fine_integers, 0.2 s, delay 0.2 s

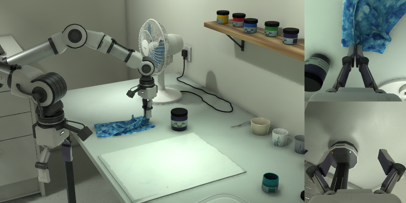R 679 -247 239, 0 -1 -100, 0 -100 1, 96. L 625 557 51, 0 0 -100, -87 50 0, 1. Camera 1234 -1062 806, -32 87 -37, 94 33 -2
67939,-24750,23906,31354,-7,-43,9600,62470,55736,5083,-15734,27177,-45,150

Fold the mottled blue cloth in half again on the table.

67945,-24753,23894,31366,-7,-46,9600,64389,55163,2939,-14025,28155,25,16
